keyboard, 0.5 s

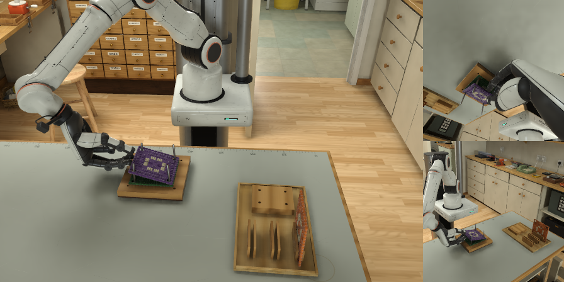R -236 690 947, 97 23 3, -23 97 6, 10, tips 21 51 177, 34 82 179, 9 81 178, -14 61 79, -31 60 72. Base. Camera 772, 0 56 83, 100 -1 0

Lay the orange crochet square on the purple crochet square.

> a19 r2 w2 index 0 1 0 ring 0 -2 9 little 0 -4 9
